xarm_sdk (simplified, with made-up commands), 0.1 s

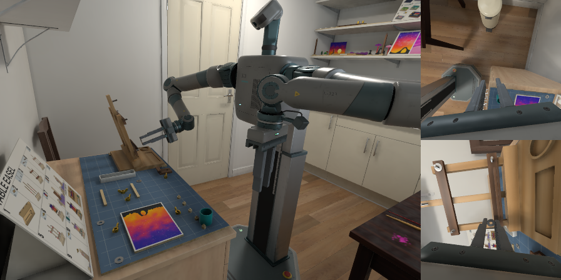R 517 -332 943, 96 0 -28, -27 26 -93, 22. L 394 378 1016, 0 -1 -100, 97 26 0, 30. Base. Camera 827 788 1324, -51 -80 -31, -85 52 5
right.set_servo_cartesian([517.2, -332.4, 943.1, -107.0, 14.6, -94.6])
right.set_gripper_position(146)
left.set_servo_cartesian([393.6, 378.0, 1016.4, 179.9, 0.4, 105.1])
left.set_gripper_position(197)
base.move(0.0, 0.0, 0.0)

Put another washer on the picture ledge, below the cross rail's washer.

right.set_servo_cartesian([504.0, -414.1, 938.9, -106.9, 14.3, -94.4])
right.set_gripper_position(3)
left.set_servo_cartesian([393.8, 378.1, 1016.1, 179.9, 0.3, 105.1])
base.move(0.2, 0.0, 0.0)
